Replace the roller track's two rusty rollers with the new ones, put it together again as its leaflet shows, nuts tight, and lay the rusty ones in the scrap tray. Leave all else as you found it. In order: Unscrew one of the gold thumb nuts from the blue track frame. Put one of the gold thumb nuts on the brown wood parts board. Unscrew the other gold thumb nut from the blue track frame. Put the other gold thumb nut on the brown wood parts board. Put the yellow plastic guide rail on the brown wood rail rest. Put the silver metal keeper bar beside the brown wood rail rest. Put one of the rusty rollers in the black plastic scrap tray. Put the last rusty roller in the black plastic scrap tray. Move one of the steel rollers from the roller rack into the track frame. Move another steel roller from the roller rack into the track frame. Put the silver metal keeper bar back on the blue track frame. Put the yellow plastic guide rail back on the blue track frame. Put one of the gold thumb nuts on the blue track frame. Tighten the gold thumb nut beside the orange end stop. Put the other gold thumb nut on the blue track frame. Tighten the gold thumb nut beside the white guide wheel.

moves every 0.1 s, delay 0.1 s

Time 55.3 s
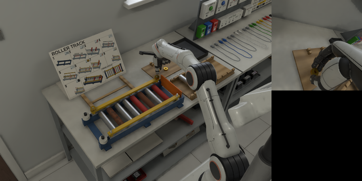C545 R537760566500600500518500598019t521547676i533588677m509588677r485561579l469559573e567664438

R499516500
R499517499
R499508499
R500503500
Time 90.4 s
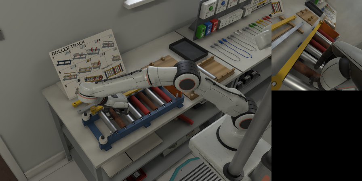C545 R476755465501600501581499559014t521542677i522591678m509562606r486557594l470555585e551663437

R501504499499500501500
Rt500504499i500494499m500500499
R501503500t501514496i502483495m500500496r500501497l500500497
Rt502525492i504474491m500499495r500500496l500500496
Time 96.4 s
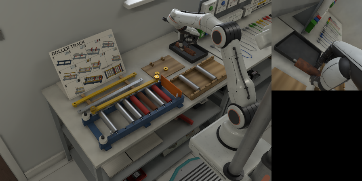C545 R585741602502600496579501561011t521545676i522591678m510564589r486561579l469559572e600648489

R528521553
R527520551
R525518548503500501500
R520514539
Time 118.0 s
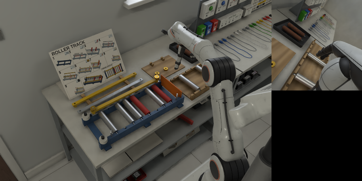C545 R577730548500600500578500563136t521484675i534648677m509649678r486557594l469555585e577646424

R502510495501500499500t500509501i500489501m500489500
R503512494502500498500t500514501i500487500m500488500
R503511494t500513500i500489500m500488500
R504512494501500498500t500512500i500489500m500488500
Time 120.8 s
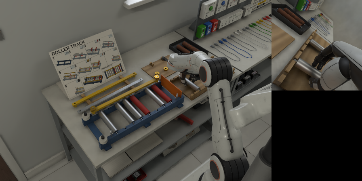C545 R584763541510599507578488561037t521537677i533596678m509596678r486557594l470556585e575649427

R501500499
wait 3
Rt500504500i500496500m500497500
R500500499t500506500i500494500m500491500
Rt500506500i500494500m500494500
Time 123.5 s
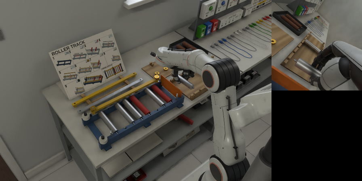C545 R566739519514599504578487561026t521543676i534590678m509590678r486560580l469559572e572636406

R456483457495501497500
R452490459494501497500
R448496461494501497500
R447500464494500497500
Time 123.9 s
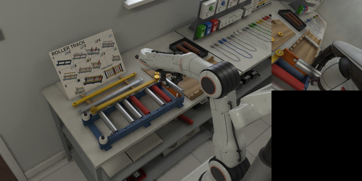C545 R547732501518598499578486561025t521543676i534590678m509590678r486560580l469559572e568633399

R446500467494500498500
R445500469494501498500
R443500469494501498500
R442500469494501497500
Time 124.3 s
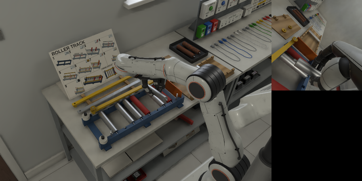C545 R524731486523597492578487561025t521543676i534590678m509590678r486560580l469559572e557637399

R443502470494501497500
R443510471495500498500
R445518473495500498500
R449527476495501499500
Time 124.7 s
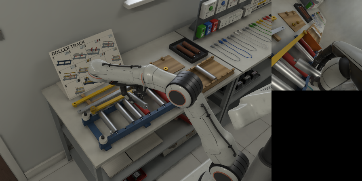C545 R499733473528595486578487561025t521543676i534590678m509590678r486560580l469559572e541647401

R454532480496501499500
R466530486
R478523492498500500500
R491511497
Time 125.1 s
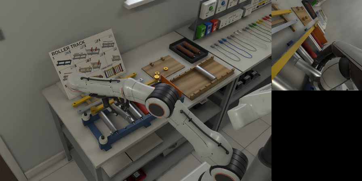C545 R480745464531593481578487561025t521543676i534590678m509590678r486560580l469559572e525663403

hold
hold
hold
R501499500500500501500
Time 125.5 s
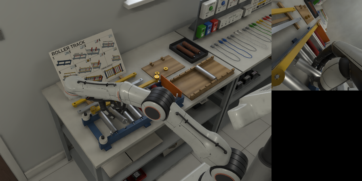C545 R477748463531593480578488561025t521543676i534590678m509590678r486560580l469559572e523667404

hold
R500500502499500500500
R500503504497501498500
R499505505496501498500
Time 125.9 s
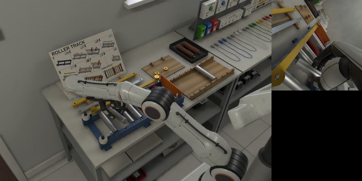C545 R477748463530593479578488561025t521543676i534590678m509590678r486560580l469559572e523667404

R498504504498500499500
R499501503
R499499503t504527491i497485495r499501499
R500498503
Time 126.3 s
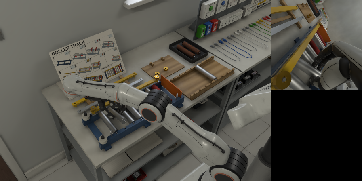C545 R476750465532592476578489561025t521543676i534590678m509590678r486560580l469559572e520673406

R500499503501500501500
R500499502
R501499501501500501500
R501499500
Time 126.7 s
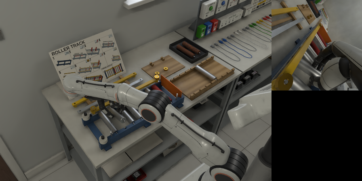C545 R475750466532592477578489561025t522543676i533590678m509590678r485561579l469560572e520674407

hold
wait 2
R502498500
R503498500
hold
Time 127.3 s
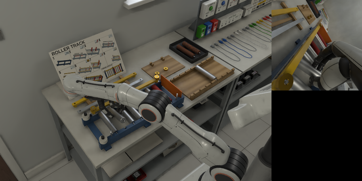C545 R475751466531592477578489561025t522543676i533590678m509590678r485561579l469560572e520673407

hold
hold
R502501500503500502500
R502503500507501504500
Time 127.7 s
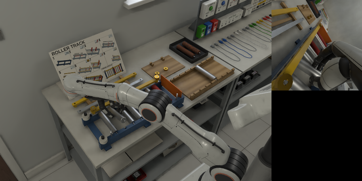C545 R475751466531593478578489561025t522543676i533590678m509590678r485561579l469560572e520673407

R502504499509501506500
R502506498509500507500
R503505497508500506500
R503503497506500505500
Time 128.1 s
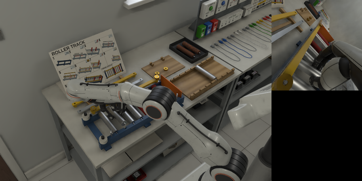C545 R475754466523597489580488559025t521543676i533590678m509590678r485561579l469560572e524665403

R502503497505500504500
R502503498505501504500
R502502498505500503500
R502501498504500503500
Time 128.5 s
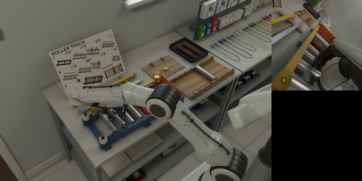C545 R475756466517599497581488558025t522543676i533590678m509590678r485561579l469560572e527660400

R502501498503500502500
R502501499502500502500t502521494i498489497m500490496
Rt501507498i499496499m500497499
Rt500499500i500501500m500501500
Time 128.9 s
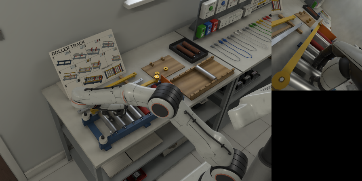C545 R476757466513599502581488558025t521543676i533590678m509590678r485561579l469560572e528657399

Rt500498500i500501500
Rt500498500i500501500m500501500
R501500499501500500500t500496500i500502499m500502499
Rt500494500i500504499m500504499
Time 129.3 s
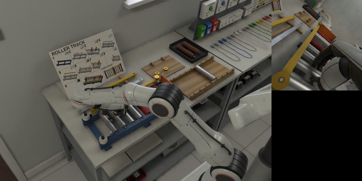C545 R475757466513599502581488558028t521543676i533592679m509592679r485561579l469560572e528657399

Rt500493501
Rt500492501
Rt501491501i500500501m500502501
Rt501490501m500503501
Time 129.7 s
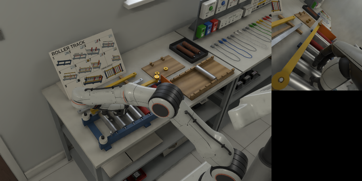C545 R475757466513599502581488558031t521542676i533595678m509594677r485561579l469560572e528657398

R501499500t501489502
R502496500t501489502m500503501
R502493499t501489502
R501490499t501490501m499502501
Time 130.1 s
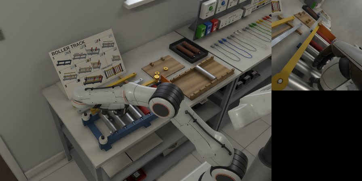C545 R476756466513599502581488558036t522539676i533595679m509596678r485561579l469560572e529656398

R500488499t500491501m500499500
R500487499t499493501
R501491499t499497501
Rt499503500r500499502l500499502
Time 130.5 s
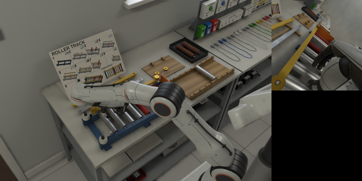C545 R476751466513599502581488558044t522530677i533595679m509596678r485561579l469560572e530655398

Rt500507500r501496504
Rt500507499r500498509l501497507
Rr500499506l502496506
Rr500500504l501498507
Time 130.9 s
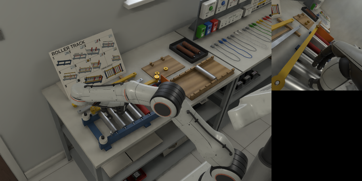C545 R476751466513599502581488558038t522536677i533595679m509596678r486558586l469557577e530655397

Rr500500503l501499505
R503498501r500500503l500501504
R513493508r500500503l501500503
R525487517r500500503
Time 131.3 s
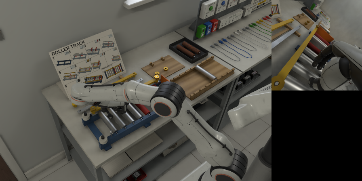C545 R476751466514599502581488558037t522537676i533595679m509596678r486558590l469556583e530655398

R540483527r500500503
R552483534
R558484538501499501500
R556486538
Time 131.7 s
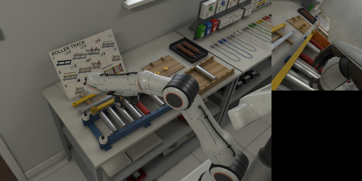C545 R495744479513599502581489558037t522537676i533595679m509596678r486558593l470555585e540647400

R555488538
R554491537501500499500
R554493537
R554495538502499500500
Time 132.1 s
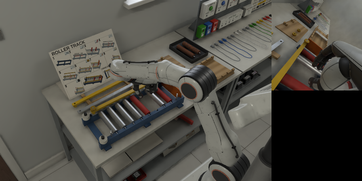C545 R518740495512599502580489559037t522537676i533595679m509596678r486558594l470555585e553640402

R555497538
R555499537
R555499537502500499500
R555499536
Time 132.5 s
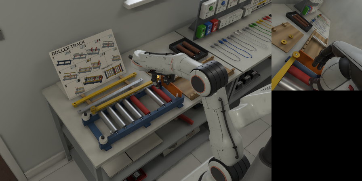C545 R541740512511599503580489560037t522537676i533595679m509596678r486558594l470555585e563638406

R557500537502499500500
R556501538
R555502540
R553504540503500499500
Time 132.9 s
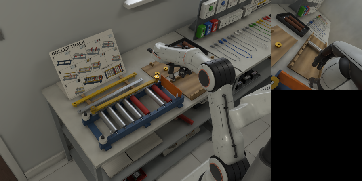C545 R566740528510599504579490560037t522537676i533595679m509596678r486558594l470555585e570639412

R554507539503499500500
R555509539
R554512539
R551515539
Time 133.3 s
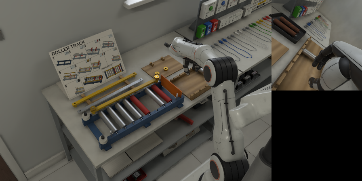C545 R589744546509599505579490561037t522537676i533595679m509596678r486558594l470555585e577644422

R549517536503500500500
R548518533
R538515525503499499500
R528511518
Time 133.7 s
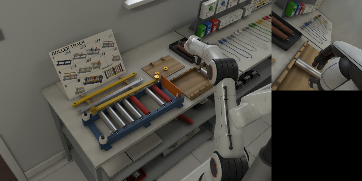C545 R610752561509599505578490561037t522537676i533595679m509596678r486558594l470555585e585655434

R514505509
hold
hold
R499498499501500500500
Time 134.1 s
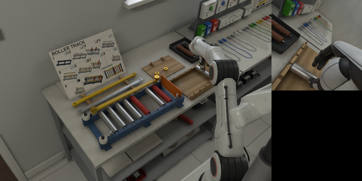C545 R615754564509599507578488562037t522537676i533595679m509596678r486558594l470555585e588659438

hold
R500499499
hold
hold
R498499498
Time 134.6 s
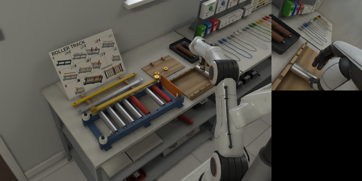C545 R615754564509599507578488561037t522537676i533595679m509596678r486558594l470555585e588659438

hold
hold
R499498499
hold
hold
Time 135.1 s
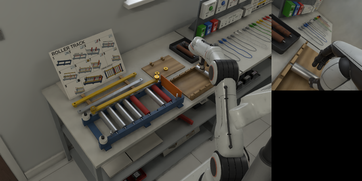C545 R615754564509599507578488561037t522537676i533595679m509596678r486558594l470555585e588659438

R500507499
R501515500
R502518500
R502516500
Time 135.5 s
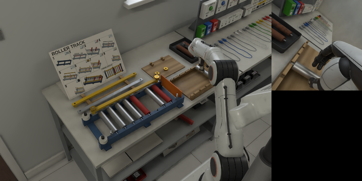C545 R615757564509599507578488562037t522537676i533595679m509596678r486558594l470555585e588660439

R501512500
R500509499
R500504499
R500501499
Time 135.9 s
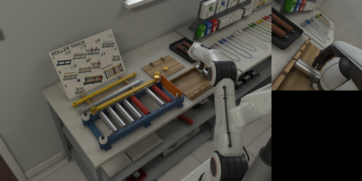C545 R615764565509599507578488561037t522537676i533595679m509596678r486558594l470555585e588663441

hold
R500499498
hold
hold
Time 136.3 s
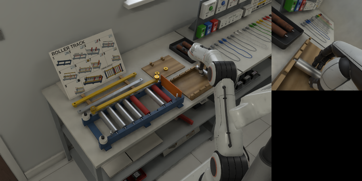C545 R615764565509599507578488561037t522537676i533595679m509596678r486558594l470555585e588663441

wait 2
Rt499505500i500493499m500494499
Rt499510500
Ri500494500m500495500
R500499499t501503499i500498499m500499499
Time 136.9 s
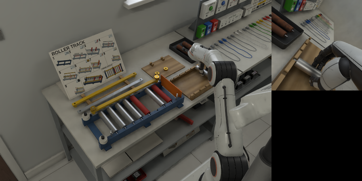C545 R615764565509599507578488561028t521541677i533591678m509592678r486558594l470555585e588663441

Rt502513496i499492498m500494498r500500497l500501497
Rt503524492i498487496m500489495r500500496l501500496
Rt503527491i498486496m499488495r500500496l501501496
Rt503528491i498485495m499487495r500500496l501501496
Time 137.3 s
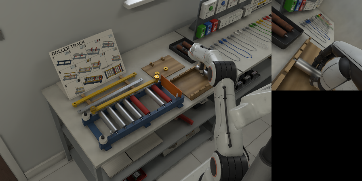C545 R615764565509599507578488561026t521543676i533590678m509591677r486557590l470556582e588663441

Rr500500496l501501496
Rr500501496
Rr500501496l500501497
hold
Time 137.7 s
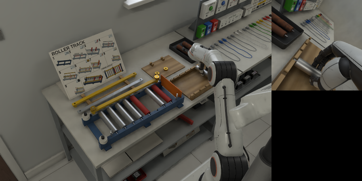C545 R615764565509599507578488561026t521543676i533590678m509590677r486558585l470557577e588663441

R499496498r500501496l500501497
R498485496
R494472491500500499500r499501497l500501497
R483464477499500498500
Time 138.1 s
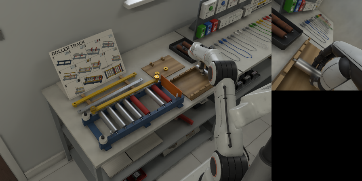C545 R615761564509599508578488561026t521543676i533590678m509590677r486559581l470558574e588662440

R471463463498501498500r499502498
R465464456497501498500
R465467456496500498500
R463470456495500498500
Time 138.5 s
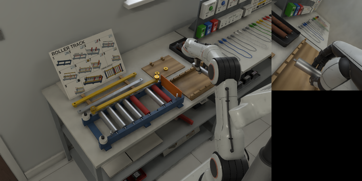C545 R603746549513599506578486561026t521543676i533590678m509590677r485560580l469559572e583648428

R460473456495501498500
R457479456494501497500
R455486456494501497500
R452493459494501497500
